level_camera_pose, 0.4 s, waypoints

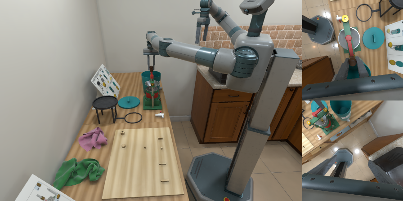R 393 257 1366, 0 100 0, 63 0 78, 128. L -4 476 1344, -1 100 -4, -100 -1 -1, 29. Base. Camera 771, -1 51 86, 100 1 0
R598564591500600500563500578128 L499619586499600496400499499029 B500500500

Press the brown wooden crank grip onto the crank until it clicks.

L499619586499600496400499498048
